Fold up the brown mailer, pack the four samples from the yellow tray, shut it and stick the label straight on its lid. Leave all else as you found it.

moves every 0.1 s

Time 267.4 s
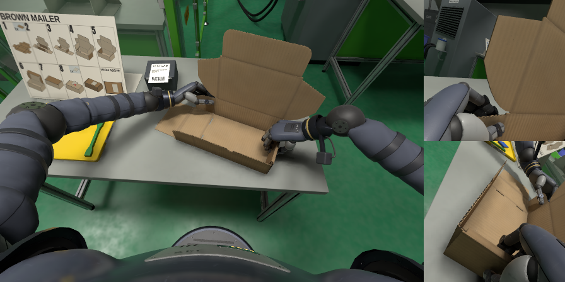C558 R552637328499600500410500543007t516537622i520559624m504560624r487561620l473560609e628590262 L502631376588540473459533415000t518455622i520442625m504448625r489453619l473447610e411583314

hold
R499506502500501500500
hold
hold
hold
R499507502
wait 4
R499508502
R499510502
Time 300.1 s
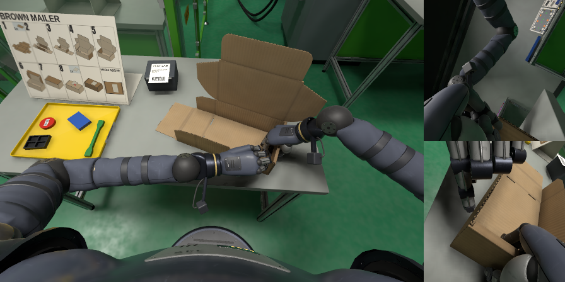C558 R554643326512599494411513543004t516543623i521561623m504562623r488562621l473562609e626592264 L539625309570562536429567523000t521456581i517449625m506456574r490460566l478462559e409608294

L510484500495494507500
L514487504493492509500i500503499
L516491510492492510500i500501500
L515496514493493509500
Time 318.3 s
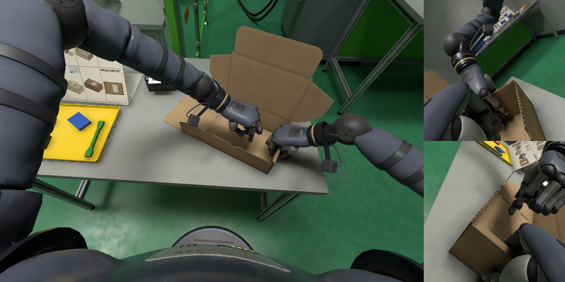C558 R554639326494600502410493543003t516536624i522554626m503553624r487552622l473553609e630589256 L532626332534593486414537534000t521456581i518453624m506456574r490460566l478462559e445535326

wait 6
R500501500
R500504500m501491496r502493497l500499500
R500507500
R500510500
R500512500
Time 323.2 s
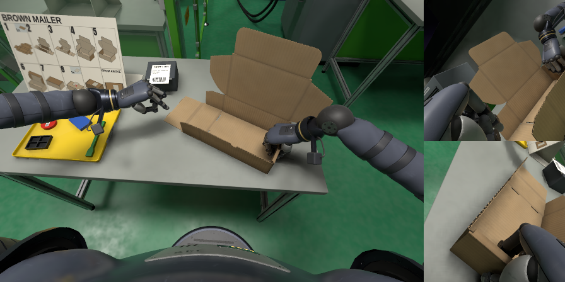C558 R553641327511599496410511543002t517533624i521551625m504550623r487549620l473551609e626593265 L464618358562575523430566474000t521456581i518453624m506456574r490460566l478462559e377557290

L490510523501492499500
L495506513500496500500
hold
L501501503500499500500
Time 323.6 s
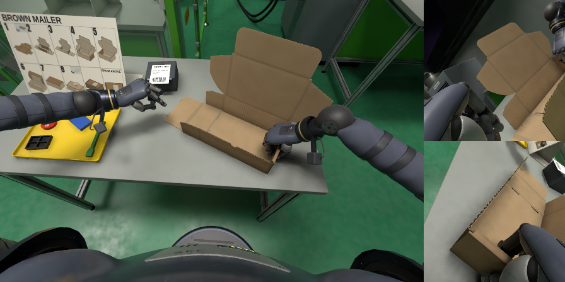C558 R553641327511599496410511543002t517533624i521551625m504550623r487549620l473551609e626593265 L462619362561574527432567470000t521456581i518453624m506456574r490460566l478462559e377559291

hold
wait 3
L502502503
L502503505
L502503505
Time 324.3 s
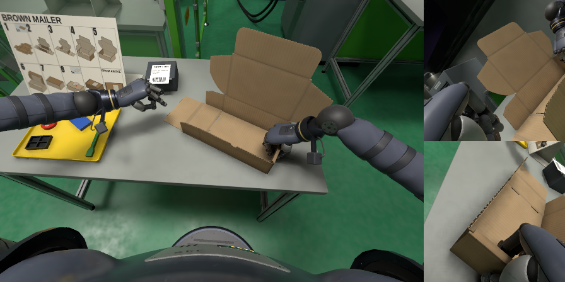C558 R553641327511599496410511543002t517533624i521551625m504550623r487549620l473551609e626593265 L462620363561574528432567470000t521456581i518453624m506456574r490460566l478462559e378560291

hold
hold
hold
R503513499
R503509499
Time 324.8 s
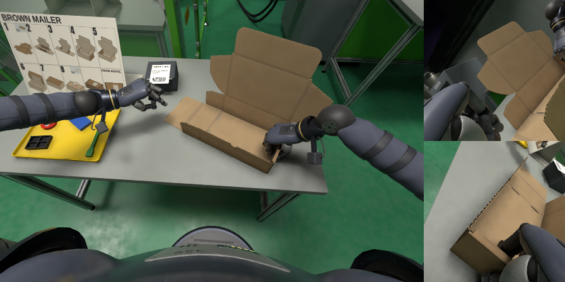C558 R553641327511599496410512543002t517533624i521551625m504551623r487549620l473551609e626592265 L462620363561574527432567470000t521456581i518453624m506456574r490460566l478462559e378560291

R502506499
R502504499
R502503499
R502502499
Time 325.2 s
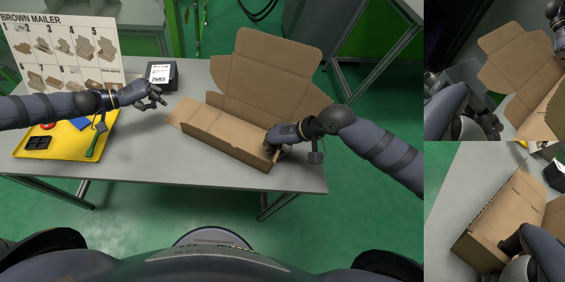C558 R553641326511599495410512543003t517534624i521552626m504551624r487550621l473551609e626592264 L462620363561574527432567470000t521456581i518453624m506456574r490460566l478462559e377560290

R503502501499499500500
R503502504499497500500
R504502508500494500500
R505502511500492500500
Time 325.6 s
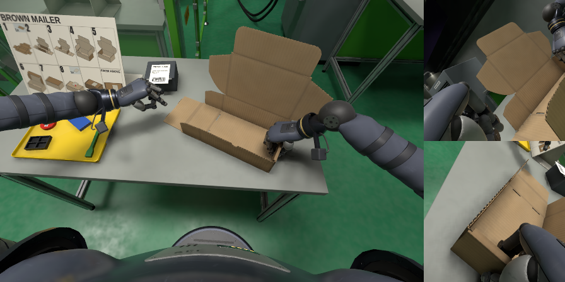C558 R554641328510599495408511537003t517534624i521552626m504551623r487549621l473551609e625592265 L462620363561574527432567470000t521456581i518453624m506456574r490460566l478462559e377560290

R505502513499492500500
R504501513499491499500
R504501513500491499500
R503502513501491500500
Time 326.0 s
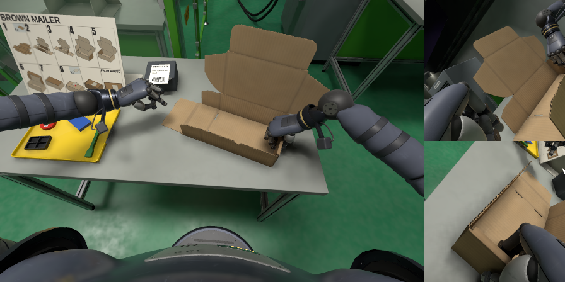C558 R556641334511599496404512524003t518534624i521552626m504551623r487549620l473551609e623592270 L462620363561574527432567470000t521456581i518453624m506456574r490460566l478462559e377560290

R503501513500491500500
R503501513500491499500
R502501513500491499500
R502501513500491500500
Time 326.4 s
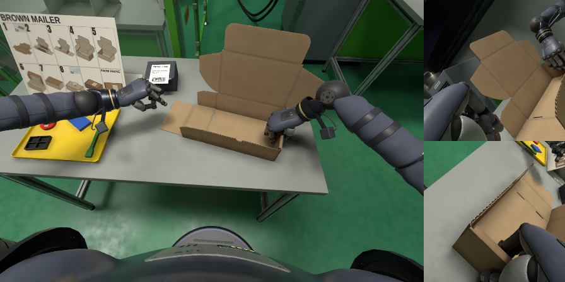C558 R557641340511599497401512511002t518534624i521553626m504551623r487548620l473551609e620593275 L462620363561574527432567470000t521456581i518453624m506456574r490460566l478462559e377560290

R502501514500491500500
R502501514500492499500
R502501514500491499500
R501501514500491500500
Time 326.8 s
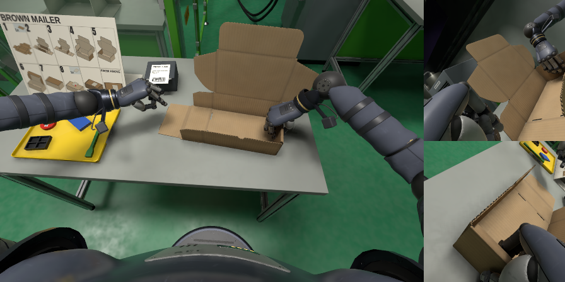C558 R558641345512599498401512500002t518534624i521553626m504550623r488548620l473551609e616593282 L462620363561574527432567470000t521456581i518453624m506456574r490460566l478462559e377560290

R501501513500491500500t502541478m501493496r501499500l500499500
R501501513500491499500
R501501514501491499500t501541478i497474486
R500501514501491500500
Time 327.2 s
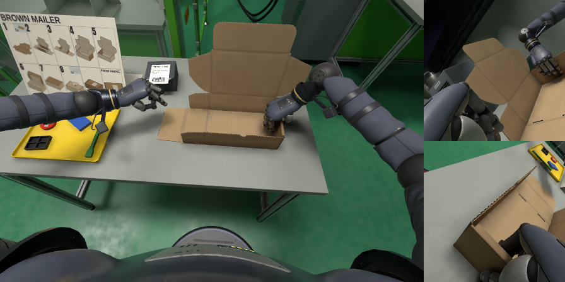C558 R558641352512599501402512485002t519535624i521553626m504551623r488548620l473550609e611592288 L462620363561574527432567470000t521456581i518453624m506456574r490460566l478462559e377560290

R500501514500492500500
R500501514500492499500
R500501511500493499500
R499501508500494499500
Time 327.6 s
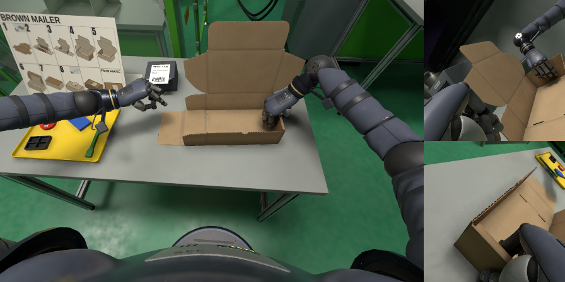C558 R558641357512599502404512474002t519535624i521554626m504551623r488548620l473550609e606591294 L462620363561574527432567470000t521456581i518453624m506456574r490460566l478462559e377560290

R500501504
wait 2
Rt499524491i498484494m500496498
Rt500502500i500498500m500499500r500499500
Rt500499500i500501500m500501500r500501500l500501500
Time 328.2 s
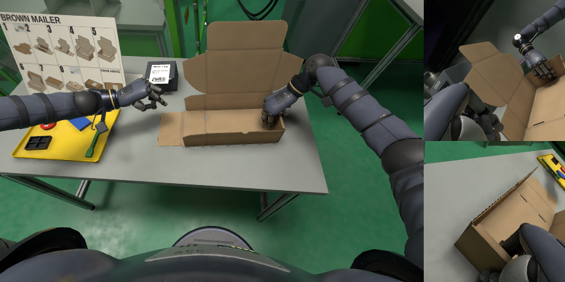C558 R558640357512599502405512473004t518534625i520554627m504551624r488548620l473550609e604591295 L462620363561574527432567470000t521456581i518453624m506456574r490460566l478462559e377560290

R500501501t500498500i501504500m500503500r500503500l500503500
Rt500497499i500504499m500504500r500505500l500505500
Rt499495499i500511500m500508501r500511501l499510501
Rt497490499i500517498m500513501r500514501l499514500
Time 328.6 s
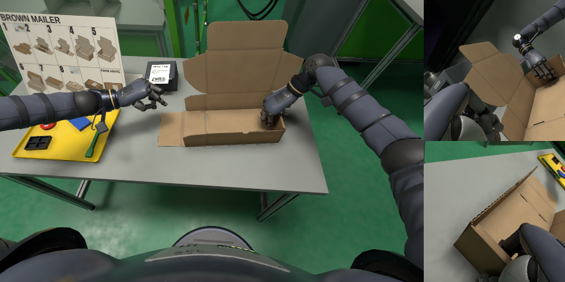C558 R558641358512599502405512473012t519530624i521558627m504555624r488553620l473555609e604591295 L462620363561574527432567470000t521456581i518453624m506456574r490460566l478462559e377560290

Rt497493500i500514498m500512501
Rt497498500i500506499m500509501r499510500l500507500
Ri500499500r499507500l500507500
R501496500 L501500501
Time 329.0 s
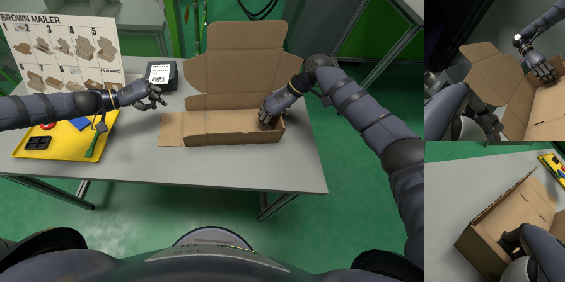C558 R558641358512599502405512473029t515524624i521570625m504568625r488567621l473567609e604591295 L462620363561574527432567470000t521456581i518453624m506456574r490460566l478462559e377560290

R501487500 L503500502500501500500
R501476501 L505500503500502499500
R500467501 L506500504500502498500
R499462499 L507501505500502499500
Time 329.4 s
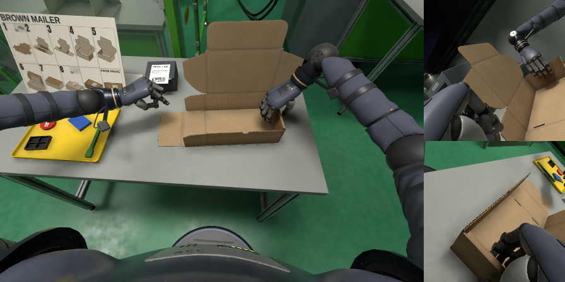C558 R558631358512599502405512473028t515525624i521568625m504568625r487569621l473571609e605587296 L464620364563573526433568471000t521456581i518453624m506456574r490460566l478462559e379560292

R499462497500502501500 L508501506501502499500
R500470495500506501500 L507500506501502498500
R500483493500512501500 L507500506501503498500
R497492493501515502500 L507500507501503499500
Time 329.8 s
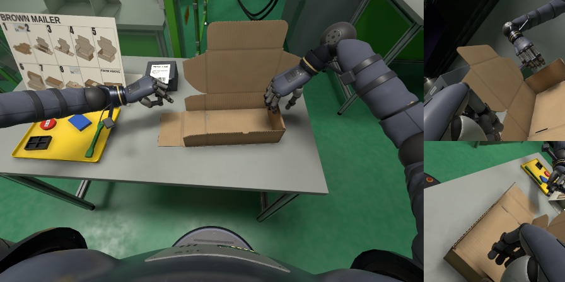C558 R558618356511599501402511482028t515525624i521568625m504568625r487569621l473571609e609584295 L467620367566572524433570475000t521456581i518453624m506456574r490460566l478462559e382562296

R496495494501516503500 L507501507500503499500
R495495494500516503500 L506501507500503498500
R494497494500516502500 L504502508501502498500
R494497494501516502500i500501500m500501500l500501500e512500487 L503502508501502499500
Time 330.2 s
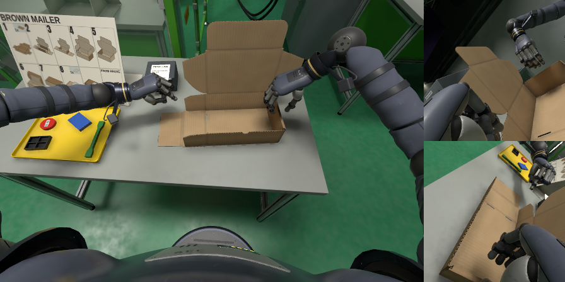C558 R556616353508600500401508506028t515525624i521568625m504568625r487569621l473571609e614586289 L470621370568570522434572478000t521456581i518453624m506456574r490460566l478462559e386563300

R493497492501516502500 L503502508
R493497492501516502500 L503502508500500500500
R492497493501516503500 L502502508
R492498493501516502500 L501502509
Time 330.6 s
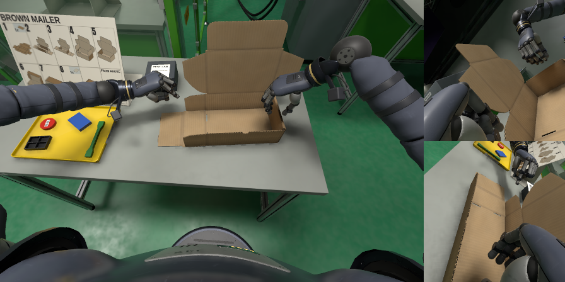C558 R552615350504600500405504531029t515525624i521569625m504569625r487569621l473572609e618586284 L471622374569570521434572479000t521456581i518453624m506456574r490460566l478462559e389565303

R492499494500516502500 L501503509
R492499494500516502500t500499500r500501500 L501503509
R493500494501516502500 L501503509
R493500494501516502500 L502503509
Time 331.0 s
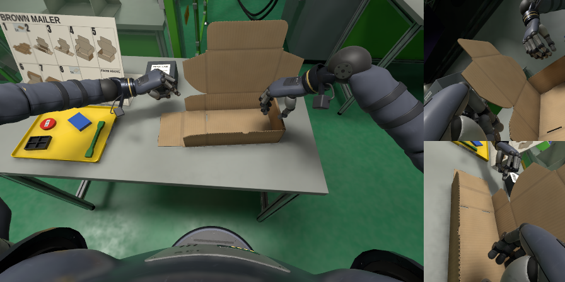C558 R549615347502600500415501553029t515525624i521569625m504569625r487570621l473572609e620588280 L472623378569569521434572479000t521456581i518453624m506456574r490460566l478462559e392566306

R492500493500516502500 L501504509
R490500493500516501500m500501500 L501504508
R489501493500516500500 L501505508
R488502493500516500500 L501505508
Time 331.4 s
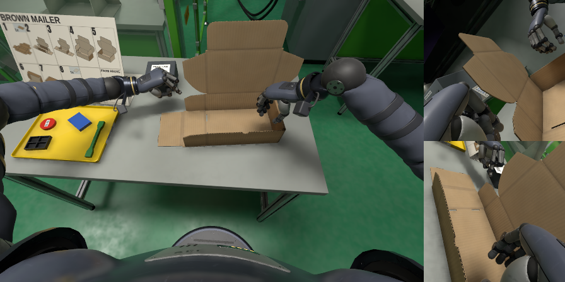C558 R545615345500600500431500572030t515524624i521569625m504570625r487570621l473572609e620589278 L472625381569570521434572479000t521456581i518453624m506456574r490460566l478462559e396568308

R488502493500516500500 L502505507
R488502492500516499500i500501500l500501500 L503505505
R489503492500516499500 L505505504
R490503494500517500500 L506505503
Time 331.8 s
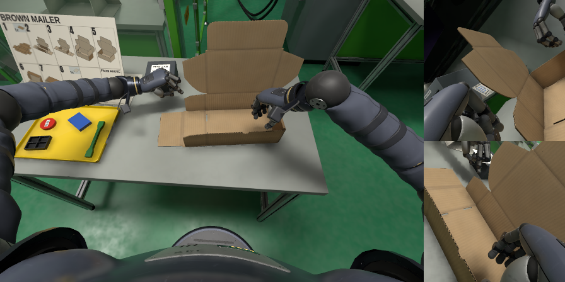C558 R540616341501600500451500587031t515524624i521570625m504570625r487570621l473572609e617593280 L473627384569570521434572479000t521456581i518453624m506456574r490460566l478462559e399570310

R491504495500517500500 L506505503
R493506496500516500500t500499500r500501500 L507505502
R496509498500514500500 L508505502
R497518499500511500500 L508505501
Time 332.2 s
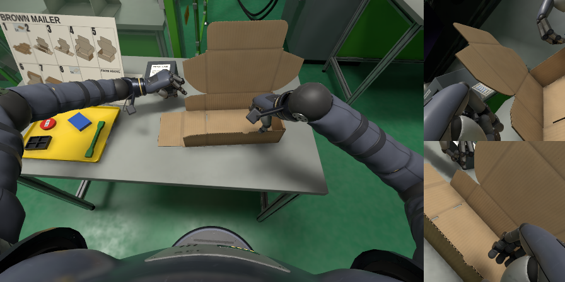C558 R537619340500600500473500596031t515524624i521570625m504570625r487571621l473572609e612598282 L477629385569569521434572479000t521456581i518453624m506456574r490460566l478462559e402572312

R499531500 L508505500
R500536500 L507504500
R500531499 L506503500
R500520498 L504501499
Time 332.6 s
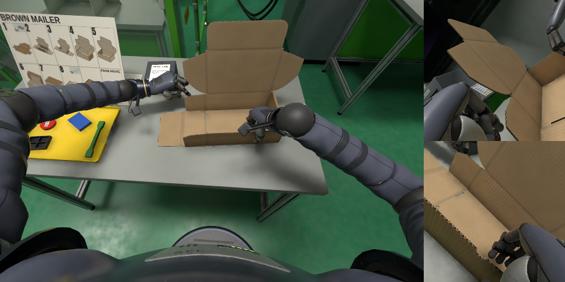C558 R536632340500600500478500597031t515523624i521570625m504570625r487571621l473572609e610603277 L479631385569570521434572479000t521456581i518453624m506456574r490460566l478462559e403573313

hold
L500500500
R500500500
hold
hold
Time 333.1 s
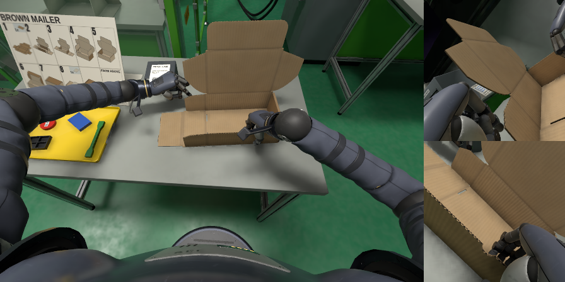C558 R536635339500600500477500597031t515523624i521570625m504570625r487571621l473572609e610604276 L480631385569570521434572479000t521456581i518453624m506456574r490460566l478462559e404573313

hold
L499499498
L499498497
hold
hold
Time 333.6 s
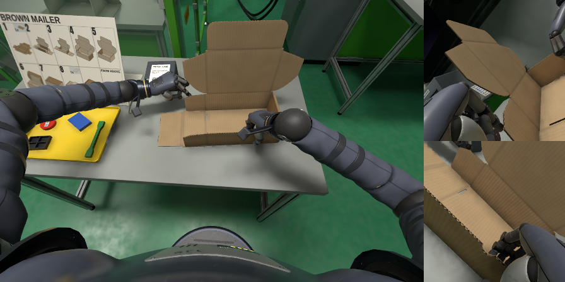C558 R536634339500600500477500597031t515523624i521570625m504570625r487571621l473572609e611604276 L480631384569570521434572479000t521456581i518453624m506456574r490460566l478462559e403573312

hold
Rt500504500i500495500m500495500r500496500l500495500
hold
Ri500495500m500495500r500496500l500495500
Rt500503500i500495500m500495500r500496500l500495500
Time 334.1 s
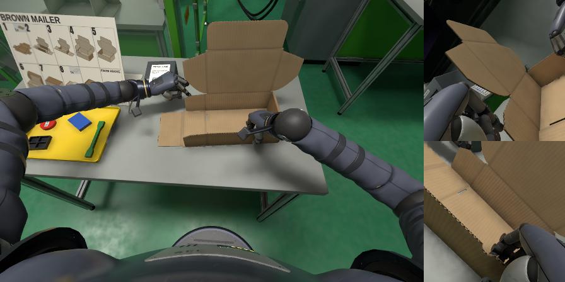C558 R536634339500600500477500597023t515527624i521565625m504565625r487567621l473567609e611604276 L480631384569570521434572479000t521456581i518453624m506456574r490460566l478462559e403573312

Rt500503500i500495500m500495500r500496500l500495500
Ri500495500m500495500r500496500l500495500
Rt500503500i500495500m500495500r500496500l500495500
Rt500503500i500495500m500495500r500496500l500495500
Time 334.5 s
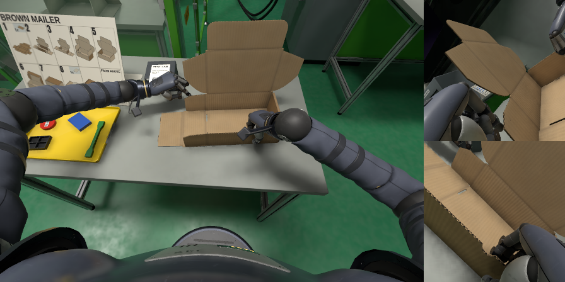C558 R536634339500600500477500597014t515530624i521559626m504559625r487562621l473561609e611604276 L480631384569570521434572479000t521456581i518453624m506456574r490460566l478462559e403573312

Rt500504500i500494500m500495500r500496500l500495500
Rt500504500i500494500m500495500r500496500l500495500
Rt500504501i500494500m500495500r500495500l500495500
Rt500504501i500499500m500495500r500495500l500496500
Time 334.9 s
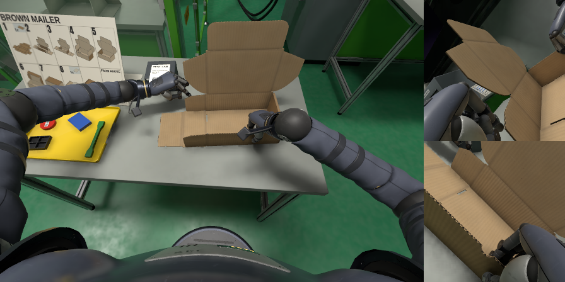C558 R536634339500600500477500597003t515535625i521553626m504553626r487557621l473555609e611604276 L480631384569570521434572479000t521456581i518453624m506456574r490460566l478462559e403573312

Rt500505500i500501499m500497500r500495500l500497500
Rt500507499r500495500
Rt501512495i500491497m500497498r500493500l500495500
Rt503526488i499482494m501492496
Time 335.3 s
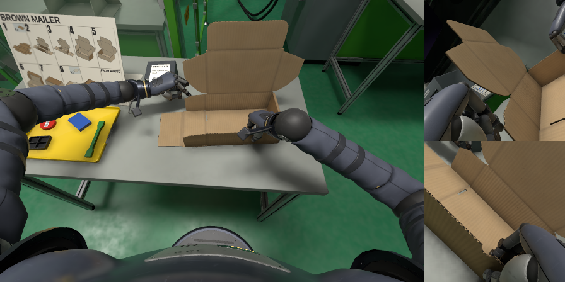C558 R536634339500600500477500597000t516538624i522553626m504551626r487550622l472551609e611604276 L480631384569570521434572479000t521456581i518453624m506456574r490460566l478462559e403573312

Rt505538478i498475489m501488493
Rt505539477i496475488m501488493
Rt503540477
Rr502494497
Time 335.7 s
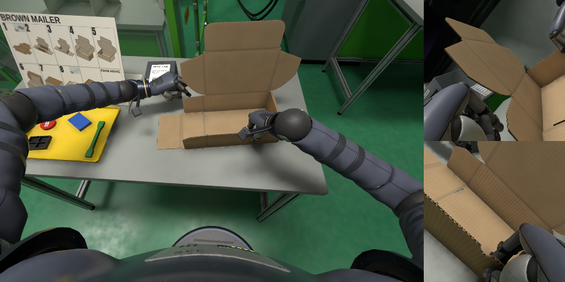C558 R536634339500600500477500597000t516539624i521552626m506550625r487548622l473549609e611604276 L480631384569570521434572479000t521456581i518453624m506456574r490460566l478462559e403573312

Ri498475487
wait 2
R500501500
R500503500
R500506500
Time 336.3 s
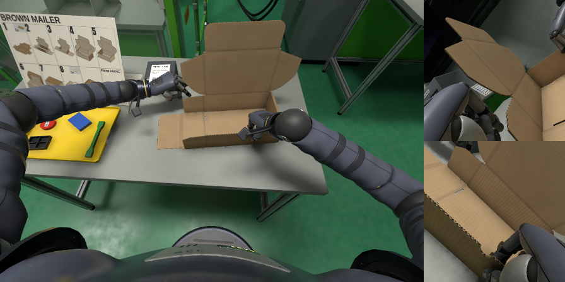C558 R536635340500600501477499597000t516539624i521551626m507549625r488547621l473549609e611604276 L480631384569570521434572479000t521456581i518453624m506456574r490460566l478462559e403573312

R500508500
R501509500
R501510500
hold
hold
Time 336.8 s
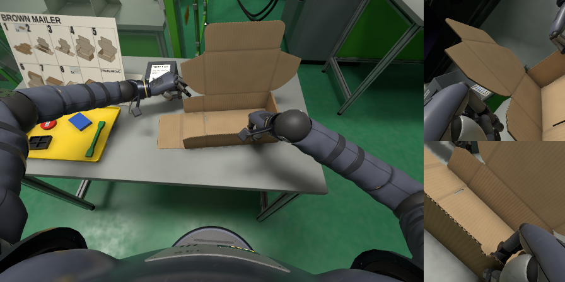C558 R536635340500600501477499597000t516539624i521551626m507549624r488547621l473549609e611604276 L480631385569569522434572479000t521456581i518453624m506456574r490460566l478462559e403573313

hold
R501511500
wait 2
L498502497
L497503492500499500500e491496495
L497503486
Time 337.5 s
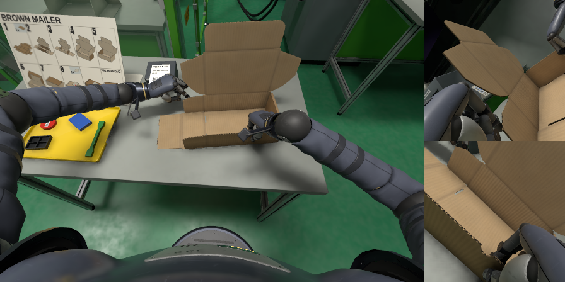C558 R536635340500600501477499597000t516539624i521551626m507549624r488547621l473549609e611604276 L479631382568569522434572479000t521456581i518453624m506456574r490460566l478462559e401573312

L498502481
L501502480
L505501480
L509500481
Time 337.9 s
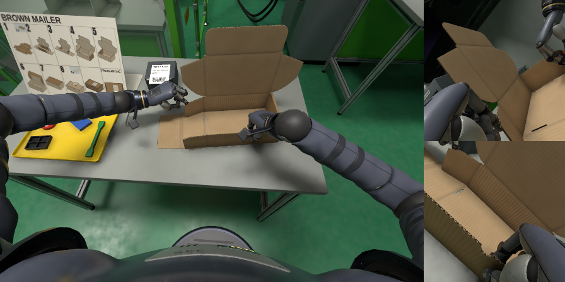C558 R536635340500600501477499597000t516539624i521551626m507549624r488547621l473549609e611604276 L480631372568569523434572478000t521456581i518452625m506456574r490460566l478462559e395572307

L513499482i499500500
L515499484
L517500487
L519500491
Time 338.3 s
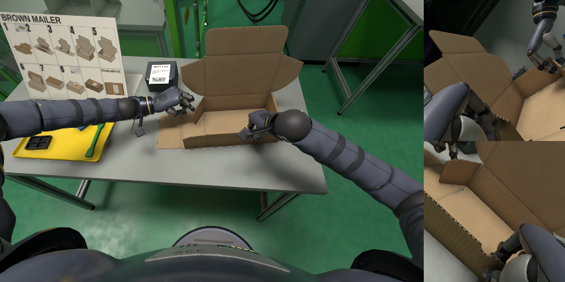C558 R537635340500600501477499597000t516539624i521551626m507549624r488547621l473549609e611604276 L486631366568570523434572478000t521456581i517453624m506456574r490460566l478462559e392573305

L521500494
L522501497
L523501499i499498500
L523501504
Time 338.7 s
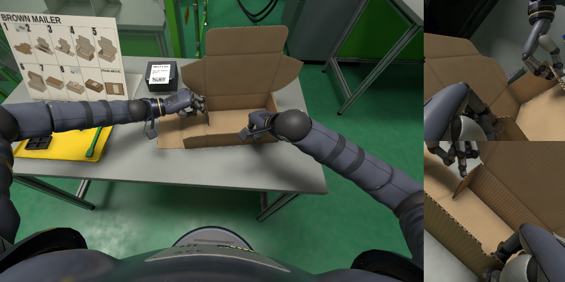C558 R537635340500600501477499597000t516539624i521551626m507549624r488547621l473549609e611604276 L496631364568569522434572479000t521456581i517454624m506456574r490460566l478462559e395575306

L522501507
L517501508
L511501507
L505501504
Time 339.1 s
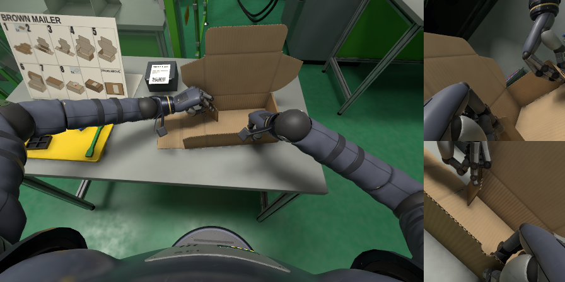C558 R536635340500600501477499597000t516539624i521551626m507549624r488547621l473549609e611604276 L502631366568569522434572479000t521457581i518455624m506456574r490460566l478462559e400577309

hold
hold
L500501502i499495502
hold
L494501499
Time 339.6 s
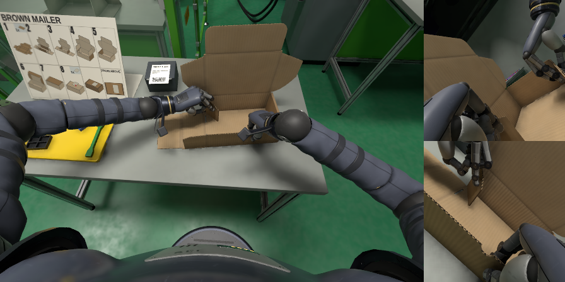C558 R536635340500600501477499597000t516539624i521551626m507549624r488547621l473549609e611604276 L502631367568569522434572479000t521456581i517453624m506456574r490460566l478462559e400577309

L487500496i499495501e490494495
L479500493
L474499490
L473497486
